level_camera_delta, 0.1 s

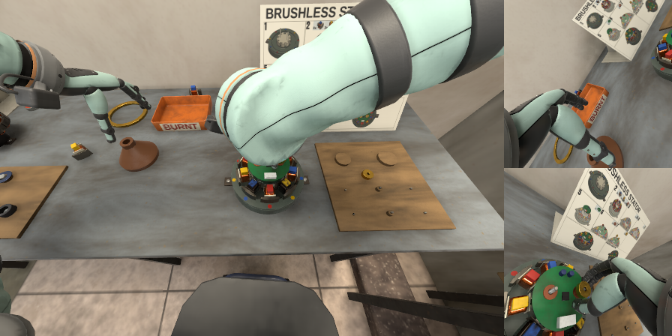R 56 285 208, -1 100 -1, 61 2 79, 30, tips 13 18 104, 20 60 105, 6 61 105. L -247 227 262, 0 100 0, -31 -1 -95, 81, tips 13 10 103, 18 -89 104, 3 -90 105. Base. Head 3 41. Camera 1230, -1 84 54, 100 2 0

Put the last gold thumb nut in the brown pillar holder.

R500496500501544499501t499500500 L499500499500500500500 B500500500 E500500
